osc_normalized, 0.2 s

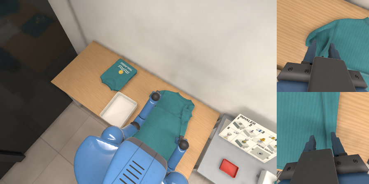R 431 -169 893, 32 11 -94, 42 -91 4, 44. L 673 225 924, 49 14 -86, 20 -98 -5, 36. Base. Camera 42 -5 2388, 34 25 -91, 58 -81 0

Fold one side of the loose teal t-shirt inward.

[-0.179, 0.095, -0.027, 0.033, 0.008, -0.010, 0.07, 0.156, -0.211, -0.038, -0.023, -0.018, 0.004, 0.24, 0.000, 0.000, 0.000]
